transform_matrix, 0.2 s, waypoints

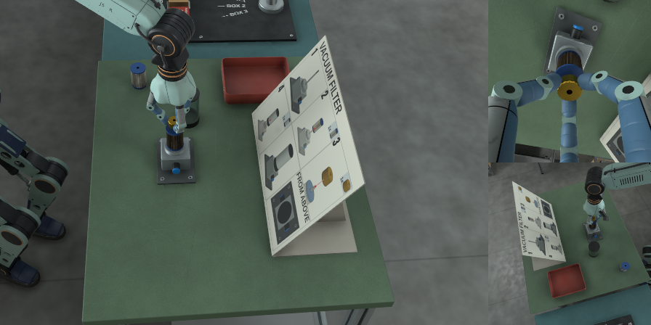R 581 -36 148, 0 0 -100, 99 16 0, 21, tips 0 -19 146, 16 9 146, -16 9 146. Camera 925 -907 1201, -12 60 -79, 96 28 6
matrix: -0.158 0.987 0.000 0.581 0.987 0.158 0.003 -0.036 0.003 0.000 -1.000 0.148; gripper: 0.021; thumb: 0.000 -0.019 0.146; index: 0.016 0.009 0.146; middle: -0.016 0.009 0.146

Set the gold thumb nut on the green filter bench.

matrix: 0.145 0.989 0.001 0.583 0.989 -0.145 0.002 -0.077 0.002 0.001 -1.000 0.168; gripper: 0.006; thumb: 0.000 -0.001 0.137; index: -0.004 -0.002 0.133; middle: 0.004 -0.004 0.133
